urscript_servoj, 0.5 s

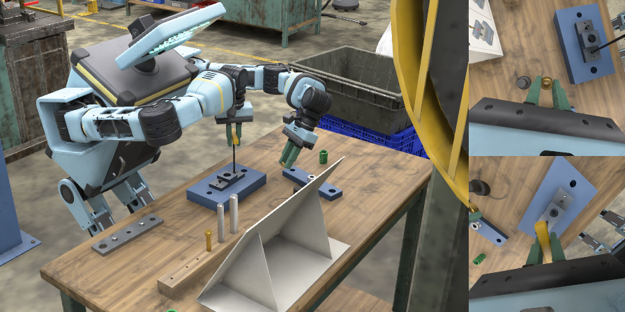R joints 131 3 -84 94 -78 95 -42, 412 68 162, 0 0 -100, -72 -70 0, 15. L joints 119 27 -83 70 115 -90 -76, 574 109 119, -24 -41 -88, -87 50 0, 22. Torso joints 381. Base. Camera 1330 -1248 940, -51 73 -46, 82 57 -1
servoj([2.2820, 0.0508, -1.4653, 1.6408, -1.3559, 1.6657, -0.7319]) # right
rq_move(220) # right
servoj([2.0814, 0.4756, -1.4486, 1.2190, 2.0113, -1.5744, -1.3219]) # left
rq_move(203) # left
set_torso([0.381])
set_base([0.000, 0.000, 0.0000])

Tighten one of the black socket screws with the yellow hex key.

servoj([2.3434, 0.0508, -1.5450, 1.6375, -1.2984, 1.5964, 0.3220]) # right
rq_move(255) # right
servoj([2.0757, 0.4751, -1.4502, 1.2172, 2.0104, -1.5715, -1.3249]) # left
rq_move(254) # left
set_torso([0.383])
set_base([0.000, 0.000, 0.0005])
